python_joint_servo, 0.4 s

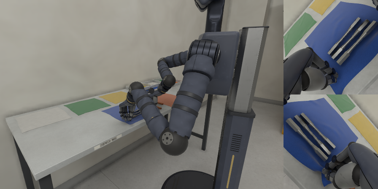R joints 75 18 -113 129 30 -99 122, 360 -25 826, 0 0 -100, 100 -8 0, 0, tips 14 43 123, 24 47 125, 3 48 126, -10 42 57, -22 42 51. L joints 7 35 -23 127 34 -77 6, 425 155 825, 0 0 -100, -83 57 0, 0, tips 15 -45 125, 22 -51 126, 5 -46 125, -13 -47 122, -27 -49 110. Torso joints 680. Base. Camera 31 875 1211, 39 -87 -29, -91 -41 0
right.servo_j([1.304, 0.313, -1.965, 2.254, 0.522, -1.731, 2.129])
right.gripper.move(0.000)
right.move_thumb(0.014, 0.043, 0.123)
right.move_index(0.024, 0.047, 0.125)
right.move_middle(0.003, 0.048, 0.126)
right.move_ring(-0.010, 0.042, 0.057)
right.move_little(-0.022, 0.042, 0.051)
left.servo_j([0.124, 0.608, -0.405, 2.222, 0.598, -1.352, 0.113])
left.gripper.move(0.000)
left.move_thumb(0.015, -0.045, 0.125)
left.move_index(0.022, -0.051, 0.126)
left.move_middle(0.005, -0.046, 0.125)
left.move_ring(-0.013, -0.047, 0.122)
left.move_little(-0.027, -0.049, 0.110)
torso.move(0.680)
base.move(0.000, 0.000, 0.000)

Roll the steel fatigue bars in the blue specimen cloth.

right.servo_j([1.332, 0.342, -1.909, 2.260, 0.607, -1.705, 2.083])
right.move_thumb(0.017, 0.058, 0.117)
right.move_index(0.022, 0.041, 0.122)
right.move_middle(0.005, 0.038, 0.120)
right.move_ring(-0.010, 0.043, 0.056)
right.move_little(-0.021, 0.042, 0.051)
left.servo_j([0.198, 0.595, -0.420, 2.217, 0.628, -1.450, 0.133])
left.move_thumb(0.015, -0.044, 0.124)
left.move_index(0.021, -0.050, 0.126)
left.move_middle(0.004, -0.050, 0.125)
left.move_ring(-0.013, -0.051, 0.122)
left.move_little(-0.027, -0.053, 0.110)
